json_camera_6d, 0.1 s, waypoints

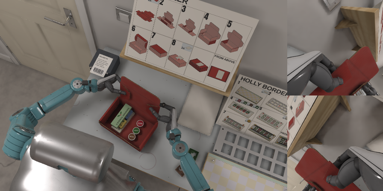R 49 44 1327, -83 -52 22, 56 -72 41, 8, tips 15 25 124, 21 48 124, 5 47 125. L -80 -25 1381, 83 52 -22, -56 72 -40, 1, tips 16 -30 123, 21 -46 124, 5 -46 124. Base. Camera 2281, 0 -39 -92
{"right": {"position": [0.049, 0.044, 1.327], "rotation": [0.054, -0.465, -0.884, 0.562, -0.717, 0.412], "gripper": 0.008, "thumb": [0.015, 0.025, 0.124], "index": [0.021, 0.048, 0.124], "middle": [0.005, 0.047, 0.125]}, "left": {"position": [-0.080, -0.025, 1.381], "rotation": [0.049, -0.454, -0.889, -0.561, 0.724, -0.401], "gripper": 0.001, "thumb": [0.016, -0.030, 0.123], "index": [0.021, -0.046, 0.124], "middle": [0.005, -0.046, 0.124]}, "base": [0.000, 0.000, 0.000]}

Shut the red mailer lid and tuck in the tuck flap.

{"right": {"position": [0.049, 0.045, 1.328], "rotation": [0.055, -0.466, -0.883, 0.561, -0.717, 0.413], "gripper": 0.000, "thumb": [0.015, 0.038, 0.122], "index": [0.020, 0.039, 0.121], "middle": [0.004, 0.040, 0.122]}, "left": {"position": [-0.080, -0.023, 1.384], "rotation": [0.055, -0.453, -0.890, -0.558, 0.725, -0.403], "gripper": 0.000, "thumb": [0.017, -0.063, 0.108], "index": [0.018, -0.027, 0.113], "middle": [0.005, -0.033, 0.116]}, "base": [0.000, 0.000, 0.000]}
